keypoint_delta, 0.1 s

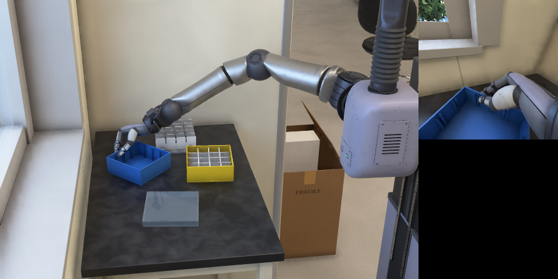R -271 803 1539, -39 67 -63, -86 -1 52, 0, tips 14 34 104, 18 43 106, 3 43 104, -10 42 103. Base. Camera 845, 0 44 90, 100 0 0

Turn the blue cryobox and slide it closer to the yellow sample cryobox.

R491499482541501485529501480t502529484i498482491m501494497r500495497 B500500500
